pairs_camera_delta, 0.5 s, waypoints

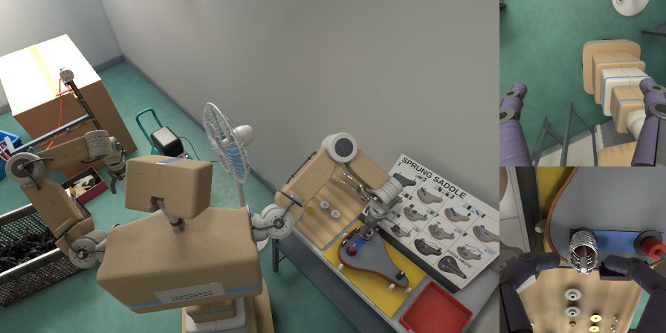R 464 254 1173, 7 63 77, -76 53 -37, 46, tips 0 -32 131, 0 31 131. L -464 88 1184, 6 63 77, 99 -14 3, 126, tips 0 75 146, 0 -74 147. Base. Camera 1203, -7 -63 -77

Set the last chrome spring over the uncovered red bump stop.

R: position x=-87 y=-132 z=+114 rotation rx=+1.0 ry=+10.2 rz=+12.1 grip=+1 thumb thumb_x=+0 thumb_y=+0 thumb_z=+0 index index_x=+0 index_y=+0 index_z=+0 | L: position x=-1 y=+0 z=+0 rotation rx=+0.0 ry=+0.1 rz=-0.1 | base forward=+0 left=+0 turn_left=+0.0
